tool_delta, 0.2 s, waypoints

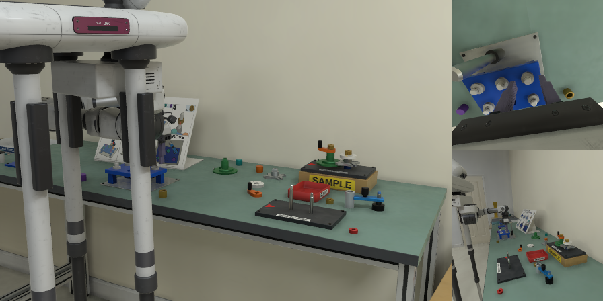R -246 408 1709, 0 100 0, 88 0 -48, 46. Base. Camera 500, 0 21 98, 100 -1 0

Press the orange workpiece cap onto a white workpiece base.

R509506488500500500500 B500500500
